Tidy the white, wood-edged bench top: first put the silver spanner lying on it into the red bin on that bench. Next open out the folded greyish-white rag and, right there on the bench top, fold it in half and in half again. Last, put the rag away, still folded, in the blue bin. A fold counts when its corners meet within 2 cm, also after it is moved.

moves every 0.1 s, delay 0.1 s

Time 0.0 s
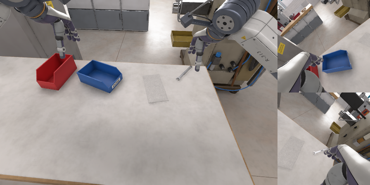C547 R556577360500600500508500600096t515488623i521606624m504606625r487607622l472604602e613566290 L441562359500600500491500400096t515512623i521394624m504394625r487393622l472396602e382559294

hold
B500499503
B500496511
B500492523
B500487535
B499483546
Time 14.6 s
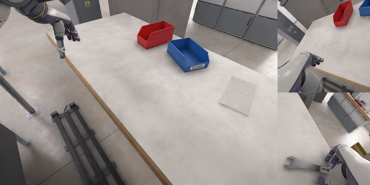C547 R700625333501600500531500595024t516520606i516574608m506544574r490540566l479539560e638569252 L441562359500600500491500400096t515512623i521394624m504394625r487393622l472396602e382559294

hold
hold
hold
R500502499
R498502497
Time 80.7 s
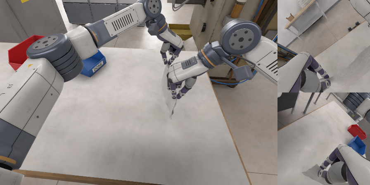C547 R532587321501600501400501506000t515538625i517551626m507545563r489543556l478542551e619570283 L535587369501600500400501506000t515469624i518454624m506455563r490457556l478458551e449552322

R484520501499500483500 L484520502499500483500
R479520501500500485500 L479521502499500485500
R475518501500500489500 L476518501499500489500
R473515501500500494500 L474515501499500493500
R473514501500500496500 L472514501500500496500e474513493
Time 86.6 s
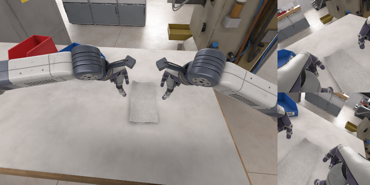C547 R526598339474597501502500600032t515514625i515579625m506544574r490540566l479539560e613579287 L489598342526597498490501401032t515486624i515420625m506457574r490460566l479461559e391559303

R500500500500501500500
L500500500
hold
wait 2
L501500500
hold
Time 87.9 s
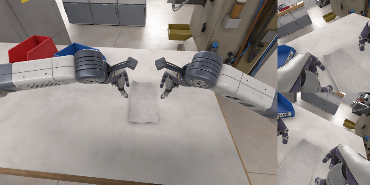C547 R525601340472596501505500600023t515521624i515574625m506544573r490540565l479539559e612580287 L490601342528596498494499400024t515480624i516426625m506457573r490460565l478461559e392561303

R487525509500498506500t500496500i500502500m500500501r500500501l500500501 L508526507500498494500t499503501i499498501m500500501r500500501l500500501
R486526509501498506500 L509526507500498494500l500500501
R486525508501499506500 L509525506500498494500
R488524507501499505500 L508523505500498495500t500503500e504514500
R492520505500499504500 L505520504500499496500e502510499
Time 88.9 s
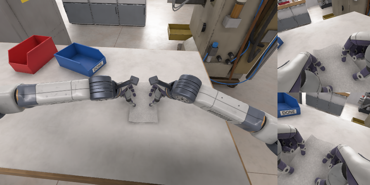C547 R516620346459591501502500600027t515518624i515576625m506544574r490540566l479539560e608594283 L496620346541591499498500400027t515482625i515425626m506456574r490460566l479461560e394574302

R500505500
R500505500t499500501
R500505500499500500500 Lt499500500i500500499
Ri499500501
hold
R500507501t499499500 L500507501
R500509501 L500508501
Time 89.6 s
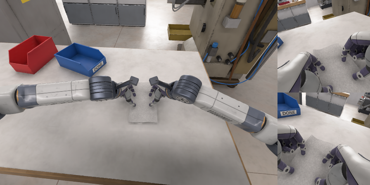C547 R516620346459591501502499600026t515519625i515576626m506544574r490540566l479539560e608594283 L496620346541591499498500400027t516482624i515424625m506456574r490460566l479461560e394574303

R500509500t499499500
Lt498500500
L500508501
Rt499498500
Ri500500499 Lt499497499i500502500r500500499
L500509500t499492499i500507500m500500498r500500497l500500498
Rt498498500 Lt500490499i501509499m500500497l501500497
Ri499500500 L500509500m500500497r500500497
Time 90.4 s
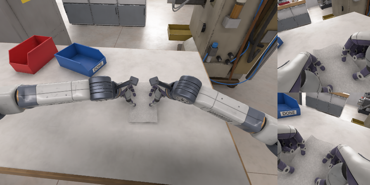C547 R516620346459591502502499600026t516518624i515576625m506544574r490540566l479539560e608594283 L496621347541591499498500400025t516480624i515425625m506456574r490460565l479461559e394574303

Lt499496500i500504500m500500497r500500497l501499497
Lt497499500i499501500m500500497r500500497
Lt497500500m500500497
Rt499503500i500496500 Lt498497500i500503500r500499499l500500499
Rt499504500 Lt499485497i501515497
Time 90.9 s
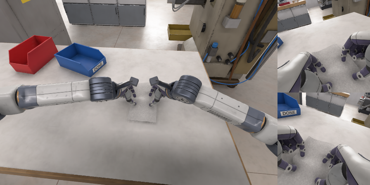C547 R516620346459591501502499600026t515518624i515576625m506544574r490540566l479539560e608594284 L496621346541591500498501400017t518475623i516430624m506456568r490460561l479460555e394575303

Lt501471490i504528490r500499499
Rt499504500i500496500 Lt502465485i505534485m500499498r500499498l500499498
Rt499504500 Lt501474487i504524488m500500497
Ri500497500 Li503523489m500500497r499499498l500499498
Rt498499500i499497500 Lt501475488i504524488m500499497r499499498l500499498
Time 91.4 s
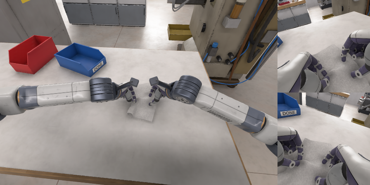C547 R516620346459591501502499600021t517522624i516572625m506544574r490540566l479539560e608594283 L496621346541591499498500400000t518460620i517446621m506456565r490459559l479459553e394575303

Lt502473487i505525487
Rt498500500i499501500 Lt502472486i505526486r500499498
Rt499515497i501487497m500500499r500500499l500500499 Lt502471485i505527485
Rt501530491i503473491m500500497r500500497l501500497
Rt503539484i506464485 Li505528485
Rt502530486i505473487m500500497r500500497l501501497 Lt502471485
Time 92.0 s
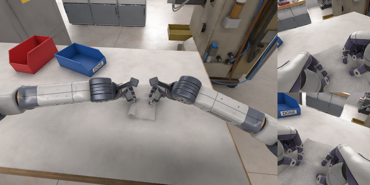C547 R516621346459591501502499600002t517534622i516560622m506544573r490540565l479539559e608594283 L496621346541591500498500400000t518459621i517446622m506455563r490457556l478458551e394575303

Ri504478489m500500497r500500497l501500497 Li505528484
Rt501525488i504477489m500500497r500500497l500500498 Lt502469484i506528484
Rt501526487i504476488m500500497r500500497l500500498
Rt501527486i504474487m500500497r500500497l500500498 Li506529483
R500505501t501529485i504473485m500500497l500501498
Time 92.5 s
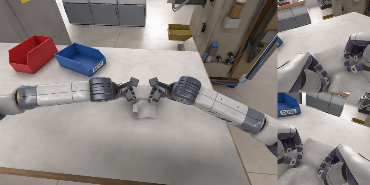C547 R516621346459591501502500600000t519540621i518555622m507544568r490540560l479539555e608595283 L496621346541591500498500400000t518459622i517446623m506455563r490457556l478458551e394575303

R500505501i505472485m500500497r500501498l500501498 Lt502469483
R500502501t502530484 L499504502
R500498501t502531484m500501498r500501499l500501499 L498500502
R500490502i506471483r499501499l500501499 L498492503
R500480502t502532483e501488507 L499482503
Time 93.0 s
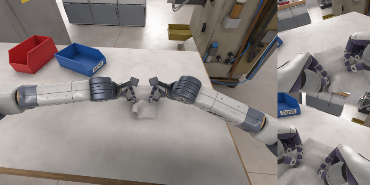C547 R516621346459591501502500600000t518540622i517554623m507544564r490541557l478541552e608594283 L496621346541591499498500400000t518459622i517446623m506455563r490457556l478458551e394574302

R500471503i506470483r500501499e501483510 L500472504
R500466503t502532482r500502499 L500466504
R500463502i507469482 L500464503e499480504
R500462501t503533482 L500462501e500478504
R500464497 L500463496e500480503
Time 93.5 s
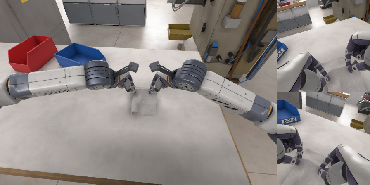C547 R516606347459591501502500600000t518540622i517554623m507545563r490543556l478542551e608587288 L496606348541591499498500400000t518459622i517446623m506455563r490457556l478458551e394567304

R500465492i507469481 L500465491e501483502
R499471484t503534481 L500471485e498485500
R499478478 L500479479
R500486473i507468481 L500486473
R500492472 L500492472
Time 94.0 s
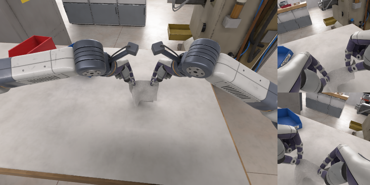C547 R516590341459591501502500600000t518540623i517554623m507545563r490543556l478542551e608579291 L496591342541591499498500400000t518459622i517445623m506455563r490457556l478458551e394559304

R500496477 L500495478
R500498485 L500497485
L500499493
R500500498
hold
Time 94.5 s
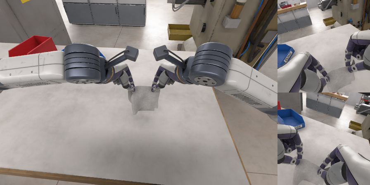C547 R515588331459591501502500600000t518540623i517554624m507545563r490543556l478542551e609579290 L496588332540591499498500400000t518459622i517445623m506455563r490457556l478458551e393558304

hold
hold
hold
hold
hold
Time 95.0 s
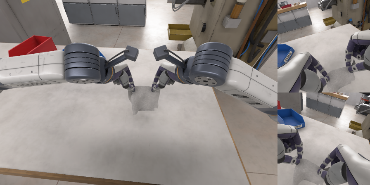C547 R516587331459591501502500600000t518540623i517554624m507545563r490543556l478542551e609579290 L496588332540591499498499400000t518459622i517445623m506455563r490457556l478458551e393558304

hold
hold
hold
hold
hold
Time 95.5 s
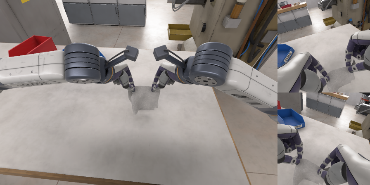C547 R516588331459591500502500600000t518540623i517554624m507545563r490543556l478542551e609579290 L496588332540591499498499400000t518459622i517445623m506455563r490457556l478458551e393558304

hold
hold
hold
hold
hold
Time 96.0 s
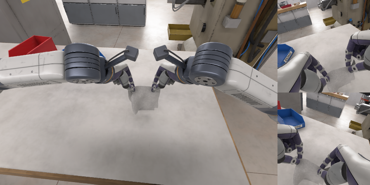C547 R515588331459591500502500600000t518540623i517554624m507545563r490543556l478542551e609579290 L496588332540591499498499400000t518459622i517445623m506455563r490457556l478458551e393558304

hold
R500503502496500500500 L499503502496500500500
R500506505492500500500 L499505504492500500500
R501509510486500500500 L499509509487500500500
R501512515483500500500t503535481 L500512513484500500500
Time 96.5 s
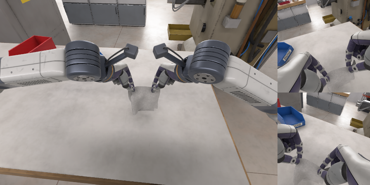C547 R515589332459591496502506600000t518540623i517554624m507545563r490543556l478542551e609579291 L495589332540591494498494400000t518459622i517445623m506455563r490457556l478458551e393558304

R501515520486500500500 L500514519485500500500
R501516523490500500500 L500514524490500500500
R501515526494500500500t503535480i507468480 L500515527494500500500e507505505
R500515528496500500500 L500515528496500500500e507504505
R501517529497500500500 L500516528497500500500e507504505
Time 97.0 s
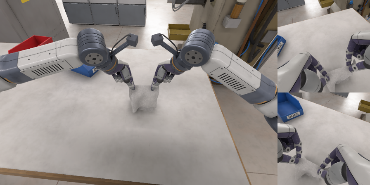C547 R516596341459588475502528596000t518540623i517554624m507545563r490543556l478542551e604580294 L495596342540588474498473404000t518459622i517445623m506455563r490457556l478458551e396560306

R501519528498500500500 L500519527498499500500e508507505
R501522526498500500500 L499522526498499500500
R500523524498501500500e490504504 L500523525498500500500
R500523523498501500500e490503504 L500523524497500500500
R501521522498500500500 L500521521
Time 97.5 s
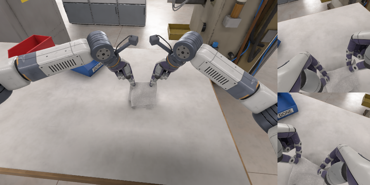C547 R516605355459586471502533594000t518540623i517554624m507545563r490543556l478542551e598582297 L495605356540586470498468405000t518459622i517445623m506455563r490457556l478458551e401564309

R501518519498500500500 L499519518498499500500
R500515516497500500500 L500516516497500500500i507530482
R500513513497500500500 L500513514497500500500
R500511511 L500510511498500500500
R500508508499501500500 L500507508
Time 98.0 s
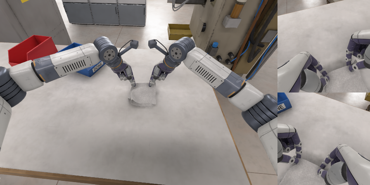C547 R516615365459585466501538593000t518540623i517554624m507545563r490543556l478542551e592583299 L496615365540585465498462407000t518459622i517445623m506455563r490457556l478458551e407568311

R501504505499501500500 L500504505499500500500
R501502502499500500500 L500502503
R500500501
hold
hold
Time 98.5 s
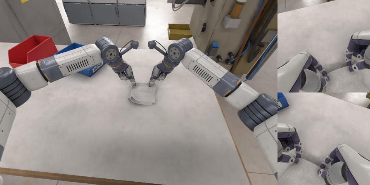C547 R517617367459584465502539592000t518540623i517554624m507545563r490543556l478542551e590584300 L496617367540584464498461408000t518459622i517445623m506455563r490457556l478458551e409569312

Rt503535481i507468481 Lt502470484i506530483
Rt501525488i505477488m500500502r500499502l500499501 Lt501479490i504521489m500500502r500501502l500501501
Rt499505497i501496498m500500504r500499504l500499503 Lt499498499i501503499m500501504r500501504l500501503
Rt498489501i499511502m500498508r500497507l501497506 Lt497512502i498490502m500503508r500502508l501503506
Rt497487501i498513502m500499509r500498507l501498507 Lt497515502i498488502m500501508l501502507
Rt497486502i498513502r500499505 Lt497515503i498488502m500500506
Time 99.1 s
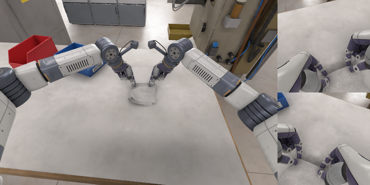C547 R516617367459584465502539592001t517535623i516559625m507543569r490541562l479539556e590584300 L496617367540584464498461408001t516464623i516440624m506457569r490459562l479461556e408569312

Rt499494500i499505500 Lt499506501i499495501m500499503r500500502
Rt500499500r500500502 Li500499500m500500502r500500502
Ri500499500r500500501 Lt500498500i500501500l500500501
hold
R500500501 Lt500499500i500501500
L500500501
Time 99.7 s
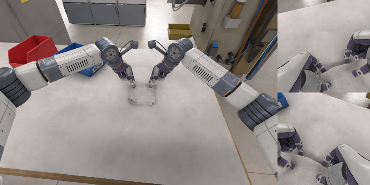C547 R517617367459584465502539592013t515527624i515567626m507544574r490540566l479539559e590584300 L496617367540584464498461408013t515473625i515433626m507457574r490460566l478461560e408569312

hold
L500500501
R500498501 L500498501
R500495502 L500495502
R500491504 L500491503
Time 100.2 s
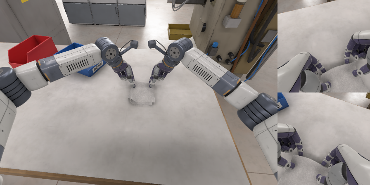C547 R517616368459584465502539592013t515527624i515567626m507544574r490540566l479539559e590584300 L496616368540584464498461408013t515473625i515434626m507457574r490460566l478461560e409569312

R500488504 L500487504
R501485504502500500500t500495500i500506500 L500485504502500500500t500506500i500495500
R502484502507500500500t500494500 L498484502507500500500i500494500
R504485498513500500500 L496485498512500500500
R506486493519500499500t500498500 L494486493519499501500
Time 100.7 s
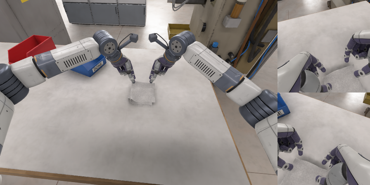C547 R517610369459586471502533594020t515522624i515572626m507544574r490540566l479539559e590581301 L495610370540586469498467406020t515478625i515429626m507457574r490460566l478461560e408566312

R508487487522500498500 L493488488523500502500
R511490480520500495500e530502481 L493490480520501505500
R514493476515499492500 L493493476514501508500
R514497477508499491500 L493496478508500509500
R511499482503500492500 L495499482503500508500e496490499
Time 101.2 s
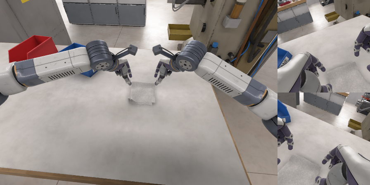C547 R523605362468595500502501600022t515521624i515572626m507544574r490540566l479539559e604582293 L491605362532595498499499400022t515478624i515428626m507457574r490460566l478461560e398565307

R506500490500500495500 L497500491500500505500e500493501
hold
hold
L500500500
R499500500 L500500499
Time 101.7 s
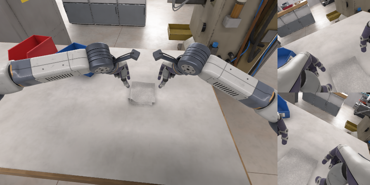C547 R525604358473596501502500600022t515521624i515572626m507544574r490540566l479539559e607581291 L490604359527596500499500400022t515478624i515428626m507457574r490460566l478461560e397562307

R498502496499500501500 L501501497499500499500
R496504490497500502500 L503502494498500498500
R493507483495500503500 L505504488496500497500
R490509476494500505500 L507505484494500496500
R489511472493501505500 L507506481493500495500
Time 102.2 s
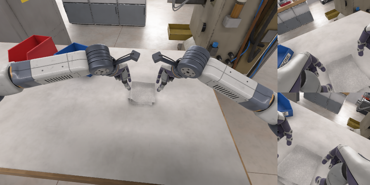C547 R523606353470595496502505600022t515521624i515572626m507544574r490540566l479539559e607582290 L491606355530595495499496400022t515478624i515428626m507457574r490460566l478461560e397563306

R488512471493501506500 L508506480493500494500
R488513471493500506500e503508493 L508507480492500494500
R489513472493500505500 L508507482493500494500
R491513477494500504500 L506508486494500495500
R493513484495500503500 L504509490496500497500
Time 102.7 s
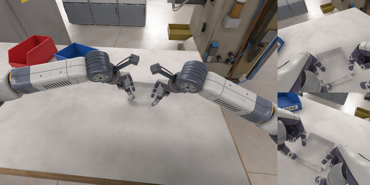C547 R517613337461591485502517599022t515521624i515572626m507544574r490540566l479539559e608588286 L496609345539591484498483401022t515478624i515428626m507457574r490460566l478461560e396567305

R496512492497500502500 L502510494
R499512497 L501511498499500500500
R501510500 L500510500
R500507500 L500509500
R500503500 L499507500
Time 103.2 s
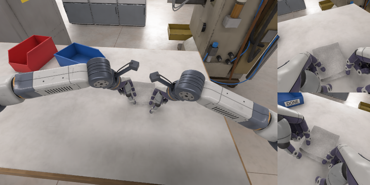C547 R515619334458589482502520598022t515521624i515572626m507544574r490540566l479539559e609592284 L497614342541589481498480402022t515478624i515428626m507457574r490460566l478461560e396570304

R500502500 L497506500e497499498
L496505500
L496504500
L496504500
L497503501
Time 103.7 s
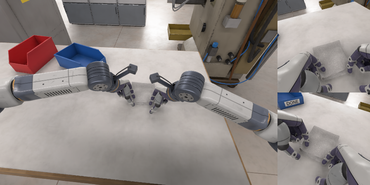C547 R515619334458589483502520598021t515521624i515572626m507544574r490540566l479539559e609592284 L495617342541589481498480402022t515478624i515428626m507457574r490460566l478461560e394570303

L497502501
R500501500 L497502500
L498500500
L498498500
R500500500 L498494501
